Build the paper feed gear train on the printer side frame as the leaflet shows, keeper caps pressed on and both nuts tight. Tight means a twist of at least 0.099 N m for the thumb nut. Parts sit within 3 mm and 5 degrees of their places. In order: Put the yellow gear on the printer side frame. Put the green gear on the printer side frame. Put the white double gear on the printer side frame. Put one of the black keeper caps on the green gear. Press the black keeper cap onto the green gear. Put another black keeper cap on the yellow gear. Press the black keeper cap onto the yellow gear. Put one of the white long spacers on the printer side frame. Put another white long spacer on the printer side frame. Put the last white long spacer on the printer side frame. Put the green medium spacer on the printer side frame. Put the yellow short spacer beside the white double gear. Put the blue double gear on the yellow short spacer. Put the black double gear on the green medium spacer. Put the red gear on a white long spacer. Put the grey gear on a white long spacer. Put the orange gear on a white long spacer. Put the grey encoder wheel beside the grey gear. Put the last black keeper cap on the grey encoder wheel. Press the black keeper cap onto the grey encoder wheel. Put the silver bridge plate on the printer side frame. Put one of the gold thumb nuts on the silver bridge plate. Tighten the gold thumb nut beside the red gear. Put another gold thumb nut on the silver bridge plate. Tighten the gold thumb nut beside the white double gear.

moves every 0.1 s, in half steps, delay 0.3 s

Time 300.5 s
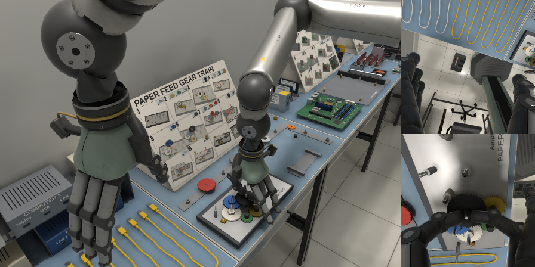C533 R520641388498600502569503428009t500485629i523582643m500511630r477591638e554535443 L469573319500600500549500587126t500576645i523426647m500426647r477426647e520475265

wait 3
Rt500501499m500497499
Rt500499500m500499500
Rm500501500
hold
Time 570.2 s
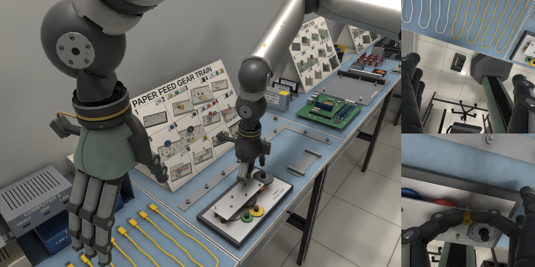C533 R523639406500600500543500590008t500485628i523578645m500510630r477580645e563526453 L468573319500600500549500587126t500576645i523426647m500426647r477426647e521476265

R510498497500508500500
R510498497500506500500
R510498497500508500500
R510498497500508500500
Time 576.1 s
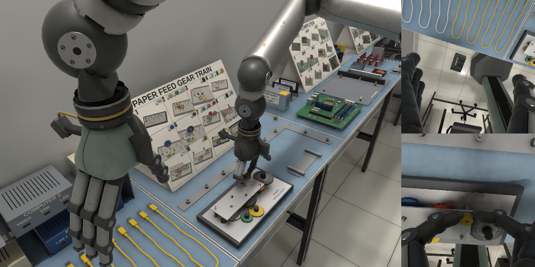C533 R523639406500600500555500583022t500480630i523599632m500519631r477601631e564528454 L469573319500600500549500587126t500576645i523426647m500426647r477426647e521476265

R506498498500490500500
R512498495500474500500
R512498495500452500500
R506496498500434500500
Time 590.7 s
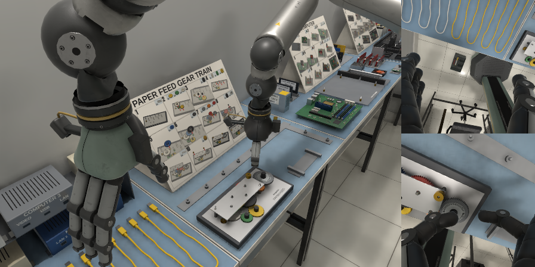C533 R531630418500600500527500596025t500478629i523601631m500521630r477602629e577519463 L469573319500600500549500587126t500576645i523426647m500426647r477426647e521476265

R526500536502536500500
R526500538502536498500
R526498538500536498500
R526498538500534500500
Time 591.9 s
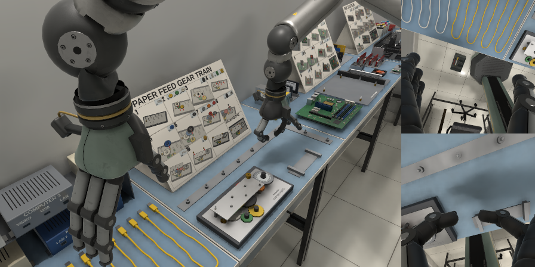C533 R547630441501600501585499552025t500478629i523601631m500521630r477602629e600522476 L469573319500600500549500587126t500576645i523426647m500426647r477426647e521476265

R521500541502534500500
R521498541500534500500
R522498539500534498500
R524498539500534498500
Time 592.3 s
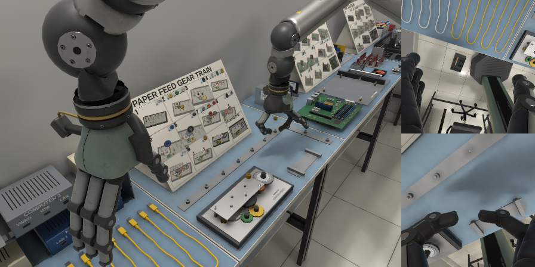C533 R552630451502600500597498525025t500478629i523601631m500521630r477602629e611524479 L469573319500600500549500587126t500576645i523426647m500426647r477426647e521476265

R524498539500534500500e530502504
R523498541500536500500
R520498539502536500500
R520500539502534498500
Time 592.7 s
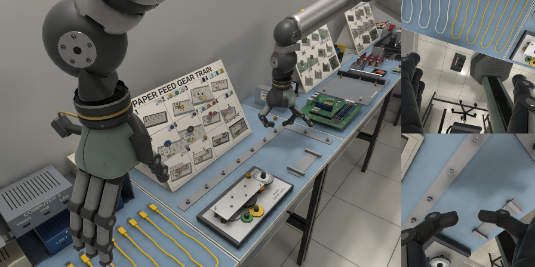C533 R556630459502600499600498503025t500478629i523601631m500521630r477602629e617526480 L469573319500600500549500587126t500576645i523426647m500426647r477426647e521476265

R520500539500534498500
R518500539500536500500
R516500539500534500500
R515500541500534500500
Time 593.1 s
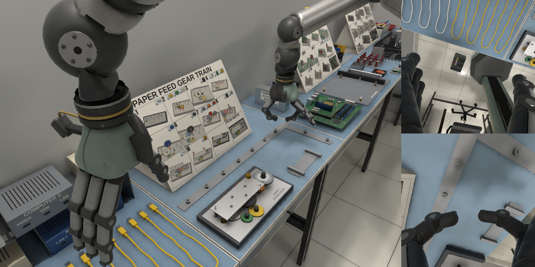C533 R560630468503600499597497476025t500478629i523601631m500521630r477602629e624527481 L469573319500600500549500587126t500576645i523426647m500426647r477426647e520475265

R515500543500534500500
R513498545502536500500
R509498544502536498500
R505500542500534498500
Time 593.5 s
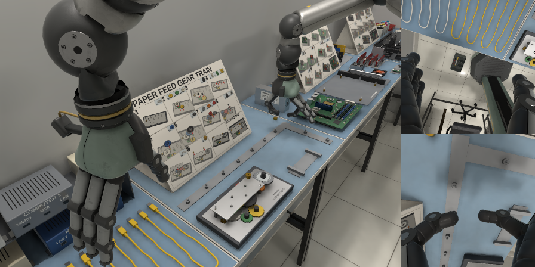C533 R564631478502600498586497449025t500478629i523601631m500521630r477602629e631530482 L469573319500600500549500587126t500576645i523426647m500426647r477426647e520475265

R503502542500534500500
R503502544500532500500
R501502544500528500500e488496499
R499504542502522500500
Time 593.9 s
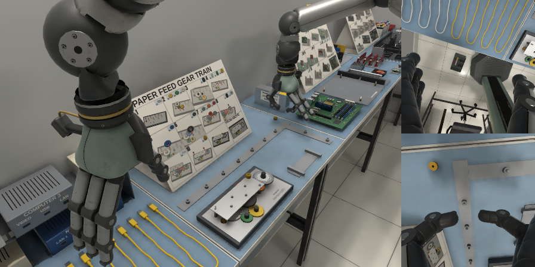C533 R566631487503600497572496430025t500478629i523601631m500521630r477602629e631531482 L469573319500600500549500587126t500576645i523426647m500426647r477426647e520475265

R496506540502516500500
R500512538500510500500
R502520534e484518503
R502524526e486522503
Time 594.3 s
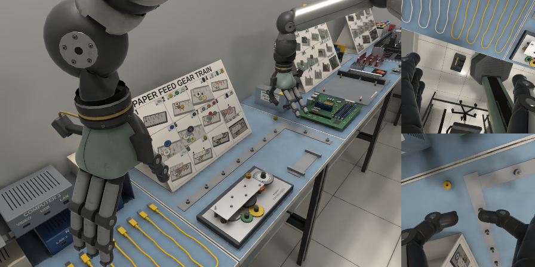C533 R566632497502600497555496417025t500478629i523601631m500521630r477602629e630531482 L469573319500600500549500587126t500576645i523426647m500426647r477426647e521476266

R501528516
R500530508
R500526504
R502522502
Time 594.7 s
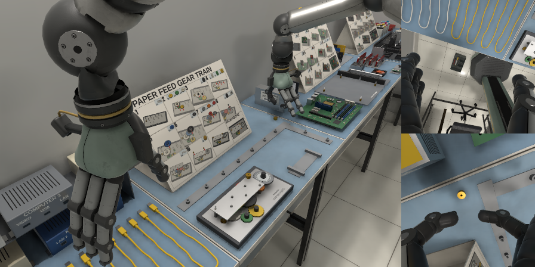C533 R566636504502600496551495414025t500478629i523601631m500521630r477602629e627534482 L469573319500600500549500587126t500576645i523426647m500426647r477426647e521476266

R502516500e498518502
R502512500
R502508498
R500502498
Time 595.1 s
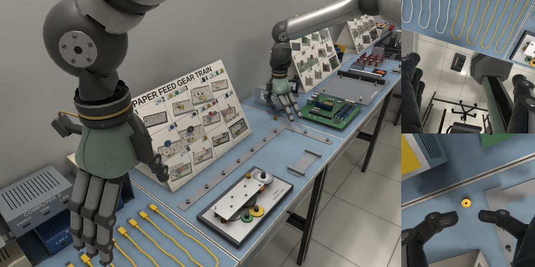C533 R565642506502600496552496414025t500478629i523601631m500521630r477602629e625536482 L469573319500600500549500587126t500576645i523426647m500426647r477426647e521476266

hold
hold
hold
hold
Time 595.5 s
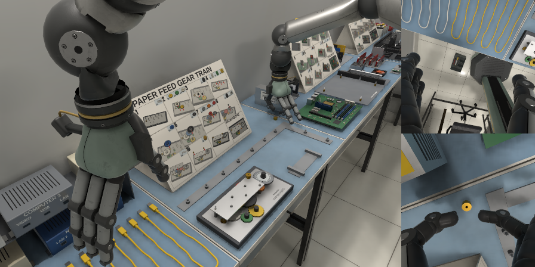C533 R565645506502600496552496414025t500478629i523601631m500521630r477602629e625539483 L469573319500600500549500587126t500576645i523426647m500426647r477426647e521476265

hold
R500498496
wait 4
R502498498
R502500498
R502502498
R500504498
R500506498
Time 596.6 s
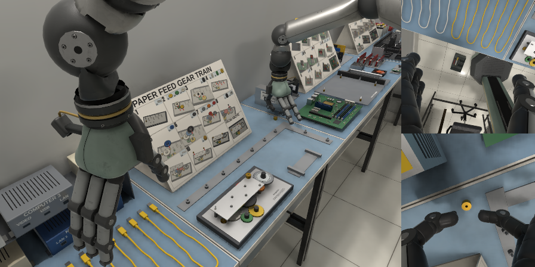C533 R565645506502600496552496414025t500478629i523601631m500521630r477602629e625539483 L469573319500600500549500587126t500576645i523426647m500426647r477426647e521476266

R502508498
R502508498
R500508500
R500510500
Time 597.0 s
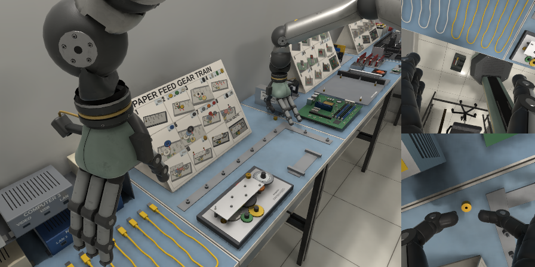C533 R565646506502600496552496414025t500478629i523601631m500521630r477602629e624539483 L469573319500600500549500587126t500576645i523426647m500426647r477426647e521476266

R502510498
R502510498
R500508498
R500508498
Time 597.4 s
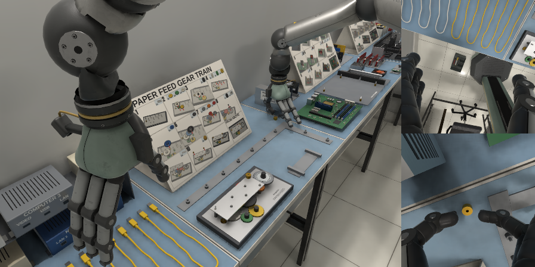C533 R565648506502600496552496414025t500478629i523601631m500521630r477602629e623540483 L469573319500600500549500587126t500576645i523426647m500426647r477426647e521476266

R502508498
R502506498
R502504498
hold
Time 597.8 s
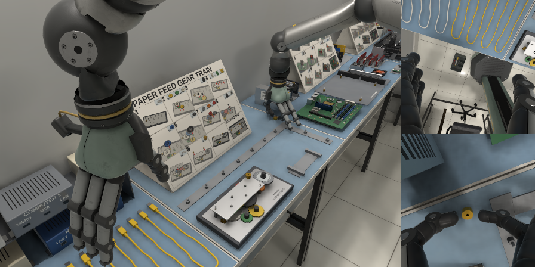C533 R565651506502600496552496414025t500478629i523601631m500521630r477602629e622542483 L469573319500600500549500587126t500576645i523426647m500426647r477426647e521476266

hold
hold
Rt500503500i500502498m500497500
Rt500505500m500496500
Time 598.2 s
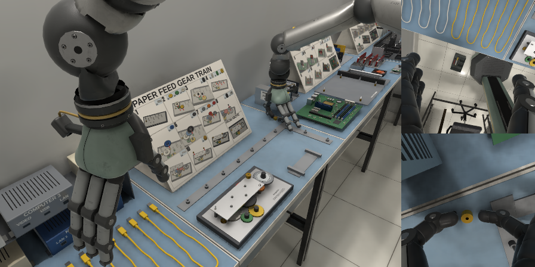C533 R565652506502600496552496414025t500478629i523601631m500521630r477602629e622542482 L469573319500600500549500587126t500576645i523426647m500426647r477426647e521476265

Rm500496500
Ri500502498m500496500
Rt500503500m500496500
Rm500496500
Rt500503500m500496500
Rt500504500m500495500
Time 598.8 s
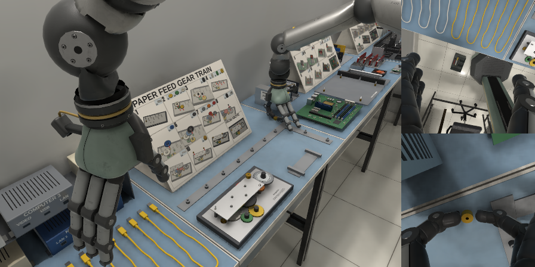C533 R565652506502600496552496414016t500482629i523600631m500516630r477602629e622542483 L469573319500600500549500587126t500576645i523426647m500426647r477426647e521476265

Rt500500499i500502498m500499499
Rt500501498i500499500m500496497r500495504
Rt500501498i500496503r500494505
Rt500503499i500495504m500495498r500494505
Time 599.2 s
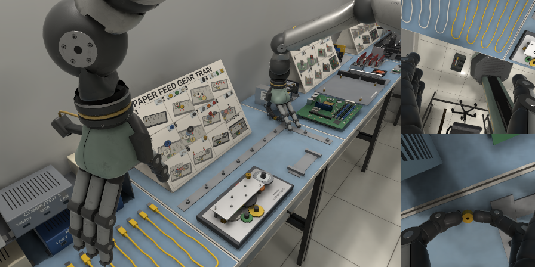C533 R565652506502600496552496414012t500484629i523600632m500513631r477602629e622542483 L469573319500600500549500587126t500576645i523426647m500426647r477426647e521476266

Rt500503499i500496503r500494505
R500500498r500494505
R500500498i500497502r500493505
Rt500503499r500493504
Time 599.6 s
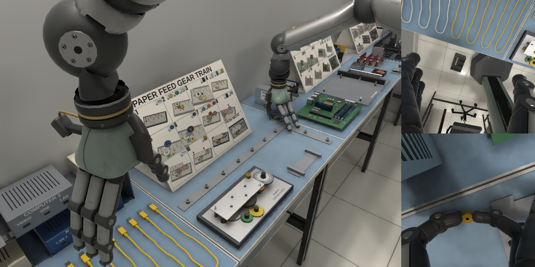C533 R565652506502600496552496414011t500484628i523595636m500512630r477597634e622542482 L469573319500600500549500587126t500576645i523426647m500426647r477426647e521476266

hold
Rr500494503
R500498500m500495498r500493504
R500494500
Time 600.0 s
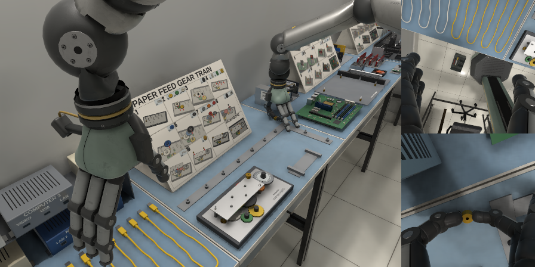C533 R565652506503600496552495415011t500484629i523593637m500512630r477590639e622542482 L469573319500600500549500587126t500576645i523426647m500426647r477426647e521476266

R500490500
R502486500
R502482498
R502480498
R500480496
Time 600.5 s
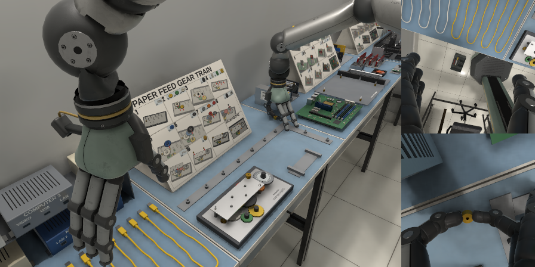C533 R565651506502600496552495415011t500484629i523590639m500512630r477584642e622542482 L469573319500600500549500587126t500576645i523426647m500426647r477426647e521476266

R500482496
R502484498
R502488498
hold
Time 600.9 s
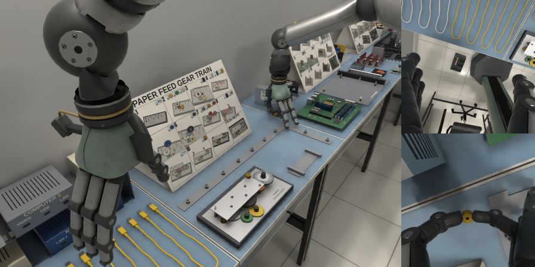C533 R565647506502600496552496414011t500484629i523588641m500512630r477583643e624540483 L469573319500600500549500587126t500576645i523426647m500426647r477426647e521476265

hold
hold
R502494498
R502486496
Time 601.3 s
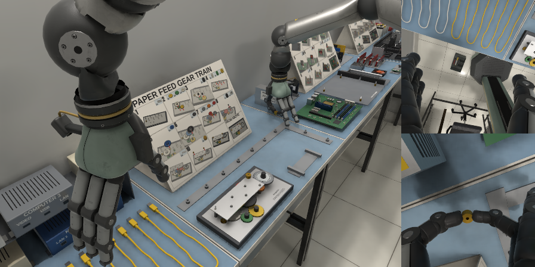C533 R565645506502600496552496414011t500484629i523588641m500512630r477583643e625539483 L469573319500600500549500587126t500576645i523426647m500426647r477426647e521476266

R500476492
R499466488
R501460480
R502460470
R501462454
